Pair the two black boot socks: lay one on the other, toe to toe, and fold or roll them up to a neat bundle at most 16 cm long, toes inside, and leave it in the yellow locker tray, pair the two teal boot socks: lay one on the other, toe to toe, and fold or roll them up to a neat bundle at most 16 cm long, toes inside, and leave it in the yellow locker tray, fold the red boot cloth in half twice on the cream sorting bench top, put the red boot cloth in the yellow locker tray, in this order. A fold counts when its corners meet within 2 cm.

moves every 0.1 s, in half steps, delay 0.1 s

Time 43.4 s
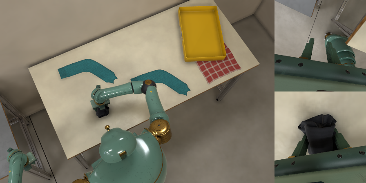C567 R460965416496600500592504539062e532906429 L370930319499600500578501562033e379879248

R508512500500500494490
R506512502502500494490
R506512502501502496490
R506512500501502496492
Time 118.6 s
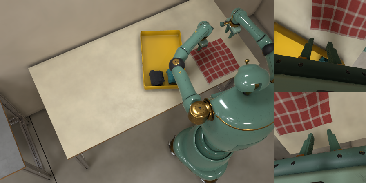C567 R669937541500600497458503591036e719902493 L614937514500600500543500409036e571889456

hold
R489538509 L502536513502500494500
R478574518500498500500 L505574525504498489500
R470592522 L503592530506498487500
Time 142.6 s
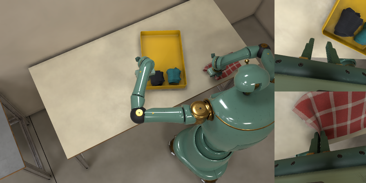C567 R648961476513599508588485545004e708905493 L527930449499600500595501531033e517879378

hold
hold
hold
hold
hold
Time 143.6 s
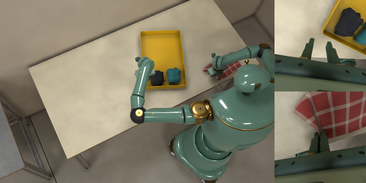C567 R648960476513599508588485545004e709905493 L526930449499600500595501531033e517879378

R554438528488500524500
R569428534485500529500
R569436534484500531500e633490471
R567454534484500531500e628504454
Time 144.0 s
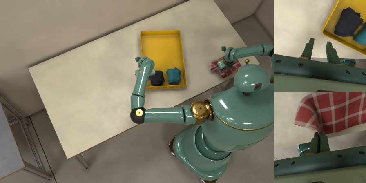C567 R659949482497600499589503546004e727901492 L527930449499600500595501531033e517879378

R565478533482500530500
R563510532482500532500
R561536532483500534500
R561554532483500534500
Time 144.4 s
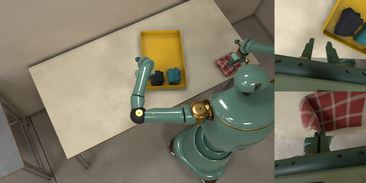C567 R672947489473595487585530544004e752903480 L526930449499600500595500531033e517879378

R556558530486500531500
R536538520491502520500
hold
hold
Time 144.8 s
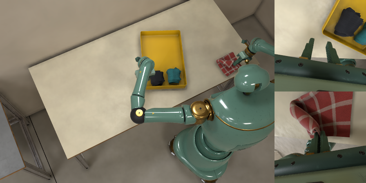C567 R682956494456587479578549540004e765906467 L527930449499600500595501531033e517879378

hold
R501500498
hold
R501500498
R499500497
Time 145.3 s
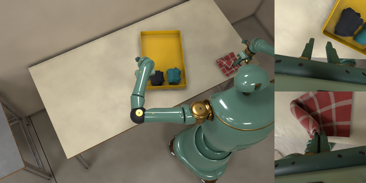C567 R682956494456587479578548540004e765906467 L526930449499600500595501531033e517879378

hold
hold
hold
R515510507499498504500
R529520513496498507500
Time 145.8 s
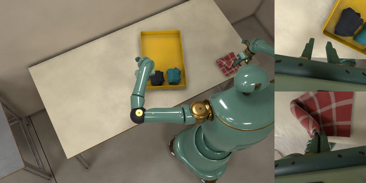C567 R682956494456588479578548540004e765906467 L526930449499600500595501531033e517879378

R536524518494500511500
R534524519494502511500
R534524519495500509500
R533522517495500509510
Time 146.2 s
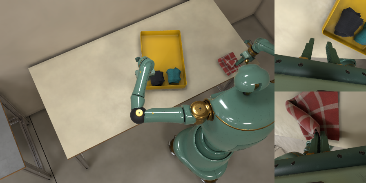C567 R688961497451584476574555538004e768906464 L526930449499600500595501531033e517879378

R517510507
R503498499503500499507
R510498503510500480500
R529502513519500460506
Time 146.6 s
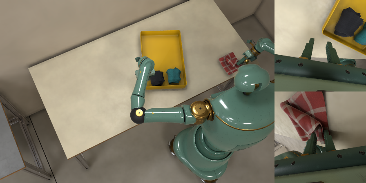C567 R692964499448581474572558537021e769906462 L527930449499600500595501531033e517879378

R541504521526500451500
R543500524525500453503
R538480520521500460500
R529458515515500471519
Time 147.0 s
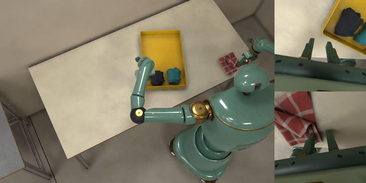C567 R700964503476596489586527544030e768903465 L526930449499600500595501531033e517879378

R497440503510500480500
R461430490507500485523
R436428484506500487500
R432434483506500487500
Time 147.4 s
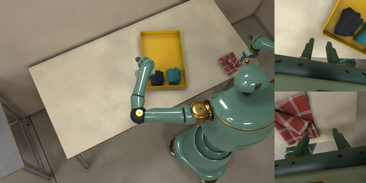C567 R699953504492600497589508545072e765900470 L527930449499600500595501531033e517879378

R456458488503498490500
R483484495
hold
hold
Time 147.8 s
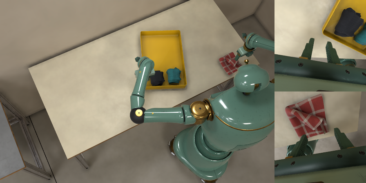C567 R690943502499600500589501546072e757898479 L526930449499600500595501531033e517879378

R492514485503466497480
R486528471504432493461
R484536464506418494500
R487534467508418494477e489542488
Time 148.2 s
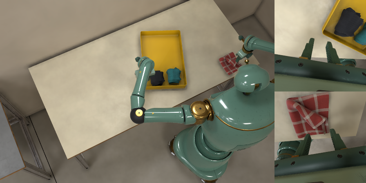C567 R688946499501600502575498566036e755900479 L526930449499600500595501531033e517879378

R486534466510418495500e492546485
R486538466510422495494e496546480
R488550471509436499500
R494560479506452500500
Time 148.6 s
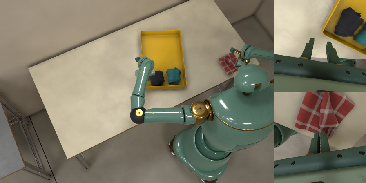C567 R685954492502600509525491596005e754909476 L526930449499600500595501531033e517878378

R498556487503474499500
R499544497
R498524512
R501508523497500501526
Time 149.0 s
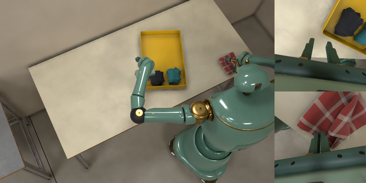C567 R683966490500599512503488599005e754917471 L526930449499600500595501531033e517878378

R502506532491500501500
R504506533487500500540
R504508533490502499526
R503508530494502500532
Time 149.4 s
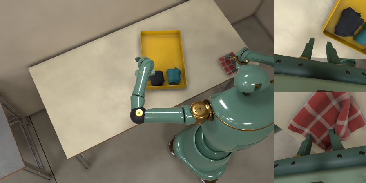C567 R683966496499600506502494600052e753916472 L526930449499600500595501531033e517878378

R504508533
R504508528498500499527
R504508522
hold
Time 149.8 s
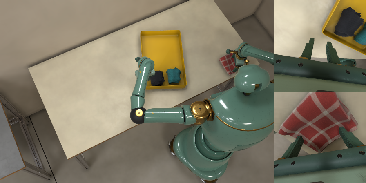C567 R684966502498600502503498600110e751915474 L526930449499600500595501531033e517878378

hold
R503500503
R503470503504506499500
R504440501504514499490
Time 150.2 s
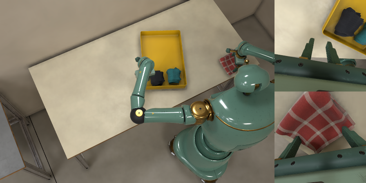C567 R684965503499600501503499600110e751915474 L526930449499600500595501531033e517878378

R503438497505534497482
R502462494505552497467
R502486492504568499500e499486510
R505498491503578499480e498492508
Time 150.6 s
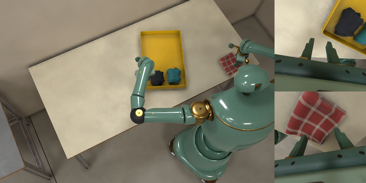C567 R685955502500600505531495595073e752909477 L526930449499600500595501531033e517878378

R505502491503580497500e495490509
R503504490504580495480e493488510
R503504490504582495500e490488512
R503504490503582497481
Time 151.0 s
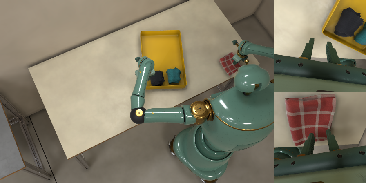C567 R686956500506600505579492561032e751907479 L526930449499600500595501531033e517878378

R505504491501582496500
R505508491501578496494
R504526493501562496500
R502546494501544498500
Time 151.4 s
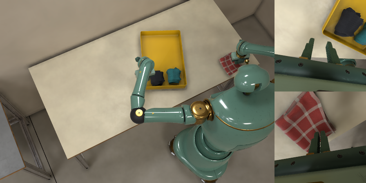C567 R687958498511599502599489508004e750903482 L526930449499600500595501531033e517878378

R501548496501524498500
R503538499500508500500
R509522499501500509500
R520510498501498517519
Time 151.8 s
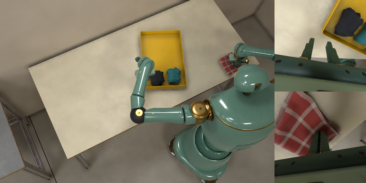C567 R687966497512599500599488493004e748907481 L526930449499600500595501531033e517878378

R526510498500498515500
R528508498500500508536
R524508497501500504500
R522510496499500502518
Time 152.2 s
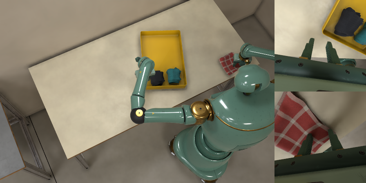C567 R691966497502600501600498493042e757906475 L527930449499600500595501531033e517878378

hold
R509502499500498500500
R504468499501494498500
R499432502501486498505
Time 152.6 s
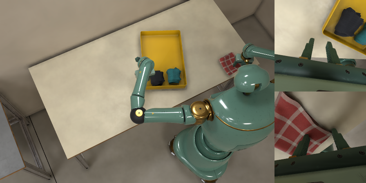C567 R694966496500600501600500494060e760905473 L526930449499600500595501531033e517878378

R493416508500470500500
R488424513499452502506e490478518
R481434519497436501500e483488520
R481444521497430501500
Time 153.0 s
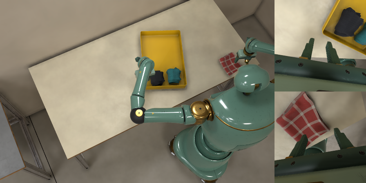C567 R692950499499600501598501520071e760900476 L526930449499600500595501531033e517879378

R488464513499454502500
R495486503500482500500
hold
hold
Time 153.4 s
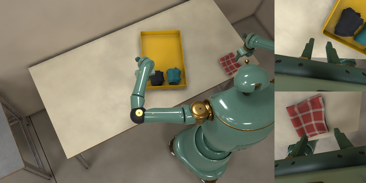C567 R690944501498600500589501546071e757898479 L526930449499600500595501531033e517878378

hold
hold
R469518526
R439534554
R424542568
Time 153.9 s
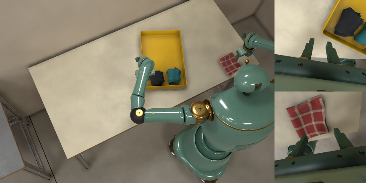C567 R687945503498600500589501546071e754899480 L527930449499600500595501531033e517878378

R426542567
R435548559501498503500
R447554548
R468560530e456546494
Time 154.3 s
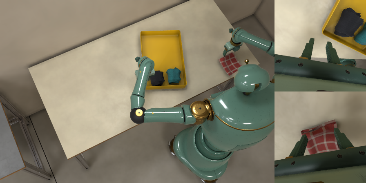C567 R672954517499600499589502546071e736906487 L526930449499600500595501531033e517878378

R488560511
R506542487
R518518470
R523504459
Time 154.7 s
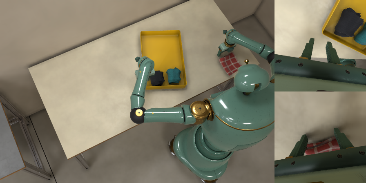C567 R669966520498600499588502547071e731914485 L526930449499600500595501531033e517879378

R522500457
R522500457500498500500
R524498457
R524500457
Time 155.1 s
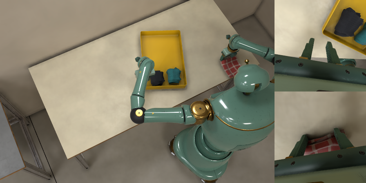C567 R673966511498600500588502547071e739914482 L526930449499600500595501531033e517879378

R521494460
R511466478498496499500
R501434496498490499500
R499420504500478500500
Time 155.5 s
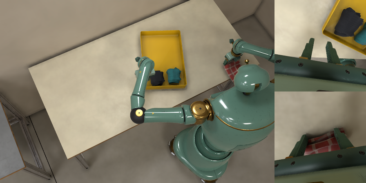C567 R677964504498600500588502548071e745912480 L526930449499600500595501531033e517879378

R500420500500468500500
R504422495499460497500e499462516
R504428495499458497500
R501454496500470500500
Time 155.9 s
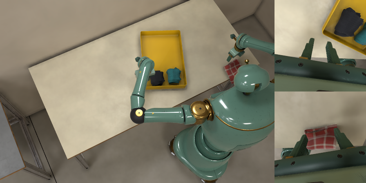C567 R677947504498600500575502566071e745903484 L526930449499600500595501531033e517879378

hold
hold
hold
hold
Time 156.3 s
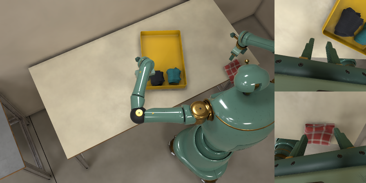C567 R677941504498600500566502575071e745900485 L526930449499600500595501531033e517878378

hold
hold
R502498501
hold
R500498500
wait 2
B499502498
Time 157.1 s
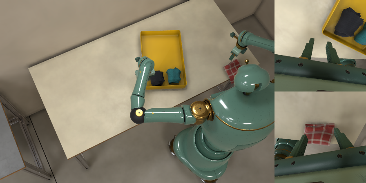C567 R677941504498600500566502575071e745900485 L526930449499600500595501531033e517878378

B497507492
B494516483
B491525474
B489532466
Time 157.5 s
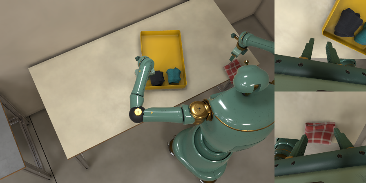C567 R678941502498600499568502573071e745900481 L526930451499600500596501528033e514878379

B487538460
B486542456
B485545453
B485546452
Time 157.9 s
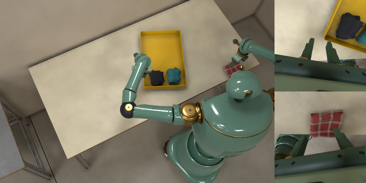C567 R678941489498600500576502565071e742900461 L521930455499600500598501517033e501878386

B486544454
B486541457
B487536462
B490530469
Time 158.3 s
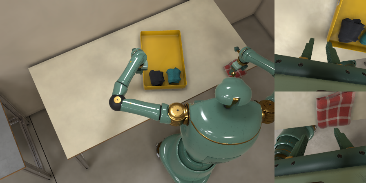C567 R676941475498600500584502554071e736900438 L516930462499600500600501504033e487878397

B493523477
B495514486
hold
hold
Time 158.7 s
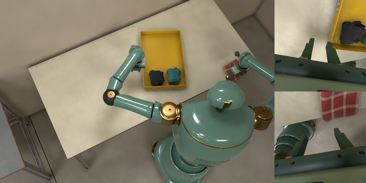C567 R674941467498600500588501548071e732900426 L513931466500600500600500497033e480878403

hold
hold
hold
hold
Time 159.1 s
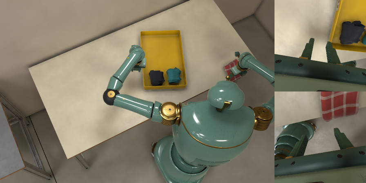C567 R674941467498600500588502548071e732900426 L513930466499600500600501497033e480878403

hold
hold
hold
R513500506504476495505
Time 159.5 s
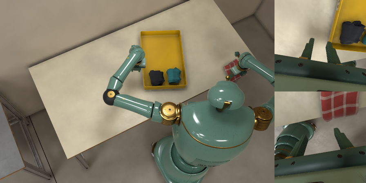C567 R674941467498600500588502548071e732900426 L513930466499600500600501497033e480878403

R525500514507450490503
R531498520510440488500
R529498520512440489500
R530500518511440491500e507528479
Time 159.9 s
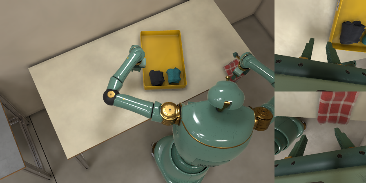C567 R679941470503600506566493575074e732901425 L513930466499600500600501497033e480878403

R530500518513440492500
R530500518514440494500
R530500518514440494504
R530500518514440496500
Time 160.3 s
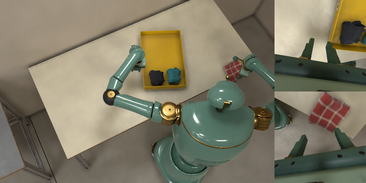C567 R685941475503598517527483595076e734907420 L513930466499600500600501497033e480879403

R530498518515440498500e510532455
R532498518516440501500
R533500517516440501500
R530500518516438503500
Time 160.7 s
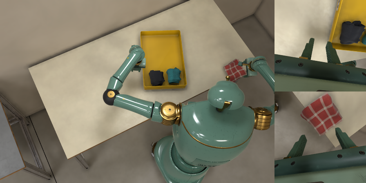C567 R691941479494596527485472595078e736913410 L513930466499600500600501497033e480878403

R526498519513442504505
R517498512510464503500
R508498502504488499497
R500498500503498499500
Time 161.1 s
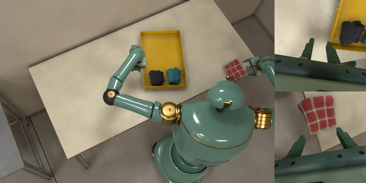C567 R696941482482593531456464582081e738916404 L514930466499600500600501497033e480878403

hold
hold
R501500498
hold
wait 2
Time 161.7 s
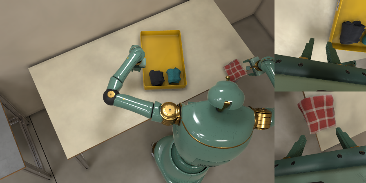C567 R695941482482593531456464582080e738916403 L513930466499600500600501497033e480878403

R497526482517502512505
R496552467537502522504e516540377
R496560459549502526500e517530346
R493556462549500524500e493532349
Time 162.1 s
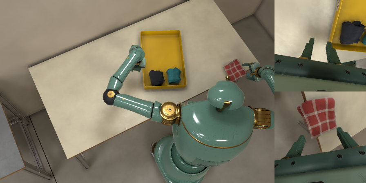C567 R695948477473584547461446575084e740921391 L514930466499600500600501497033e480879403

R493560470547500523500e459550363
R496566480543502522500e438558384
R495568496536502518505e439552426
R491564514529502513500
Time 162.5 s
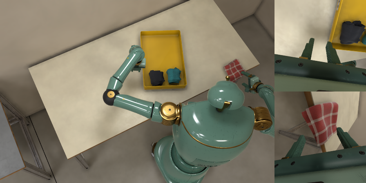C567 R694961472462560571472420553084e733929363 L513930466500600500600500497033e480879403

R481546534518502510500
R474524549509502505490
R474504549
R480490538500500500481
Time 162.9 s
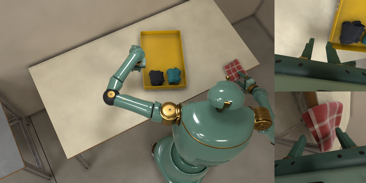C567 R690969479459549577477413543079e725937363 L513930466499600500600501497033e480879403

R491474516e493508517
R501464498499500502460e503498499
R506478489499500502460e507492490
R506498487500500500469
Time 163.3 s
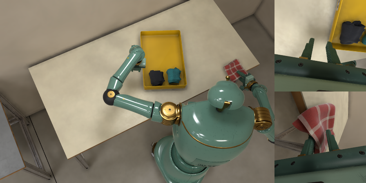C567 R689964482459549577478413543020e724939367 L514930466499600500600501497033e480879403

R503510490
R502510492
hold
R501500498
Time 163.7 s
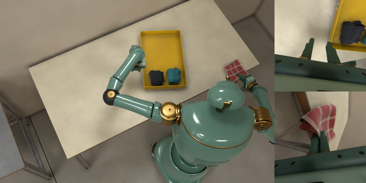C567 R689965480459549577478413543004e724938365 L513930466499600500600501497033e480878403

R499484502491500495500
R497466503482500490500
R496454505478500489500
R498456506480500490500
